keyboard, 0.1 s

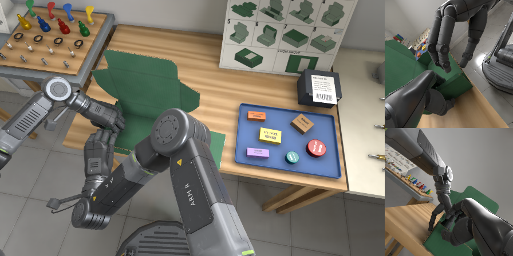R -280 645 286, -5 68 74, -5 -74 67, 28, tips 15 26 124, 21 68 126, 4 68 125, -12 69 121, -28 71 110. L -282 710 357, 2 100 0, -97 2 23, 7, tips 15 -34 124, 20 -55 124, 4 -57 125, -12 -57 121, -27 -56 110. Base. Camera 1528, -1 89 46, 100 1 0

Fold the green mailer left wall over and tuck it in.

R> f1 L> x7
